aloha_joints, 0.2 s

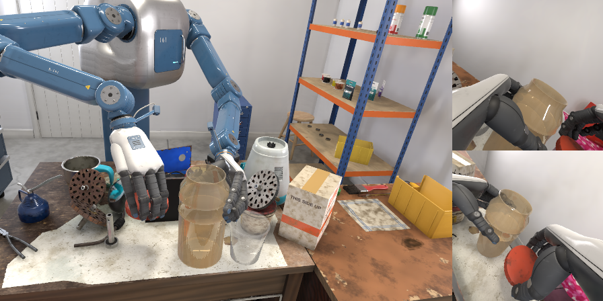R joints 32 86 -47 110 50 -52 55, 654 -604 946, 1 -1 -100, 95 -31 1, 104, tips 22 6 177, 30 132 178, 5 130 178, -18 127 173, -39 129 154. L joints 54 -14 -75 49 -1 -7 120, 781 -504 947, -4 -94 -34, -99 10 -14, 133, tips 22 12 176, 30 -146 177, 5 -138 178, -18 -134 172, -39 -135 152. Torso joints 430. Camera 1169 -1088 1436, -46 78 -43, 83 54 10
[0.937, -0.246, -1.301, 0.854, -0.010, -0.118, 2.101, 0.98, 0.022, 0.012, 0.176, 0.030, -0.146, 0.177, 0.005, -0.138, 0.178, -0.018, -0.134, 0.172, -0.039, -0.135, 0.152, 0.565, 1.497, -0.814, 1.925, 0.878, -0.916, 0.964, 0.76, 0.022, 0.006, 0.177, 0.030, 0.132, 0.178, 0.005, 0.130, 0.178, -0.018, 0.127, 0.173, -0.039, 0.129, 0.154, 0.430]

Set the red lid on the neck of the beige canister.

[0.938, -0.246, -1.304, 0.854, -0.008, -0.121, 2.102, 0.87, 0.022, -0.023, 0.181, 0.029, -0.127, 0.182, 0.006, -0.122, 0.178, -0.018, -0.134, 0.172, -0.039, -0.135, 0.152, 0.610, 1.557, -0.771, 1.934, 1.062, -0.903, 0.765, 0.65, 0.022, 0.028, 0.177, 0.029, 0.117, 0.179, 0.006, 0.122, 0.177, -0.018, 0.127, 0.173, -0.039, 0.129, 0.154, 0.430]
